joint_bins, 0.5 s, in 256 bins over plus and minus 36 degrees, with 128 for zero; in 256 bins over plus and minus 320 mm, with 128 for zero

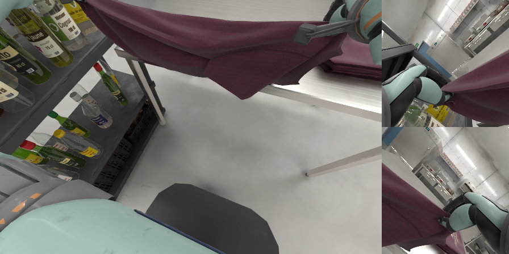R joints 88 50 -48 127 83 -131 124, 528 -86 257, 44 -1 -90, 90 0 44, 0, tips 13 37 102, 17 49 105, 5 48 105. L joints -1 90 31 110 69 -65 64, 529 512 257, 47 15 -87, -83 -26 -50, 0, tips 16 -35 103, 19 -47 105, 8 -45 105. Torso joints 179. Base. Head 22 52. Camera 162 30 456, 40 23 -89, 37 -93 -8

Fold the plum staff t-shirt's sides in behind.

129 128 128 129 130 126 130 0 128 128 128 128 128 128 128 128 128 127 126 131 129 129 126 127 1 128 128 128 128 128 128 128 128 128 128 121 128 128 128 128
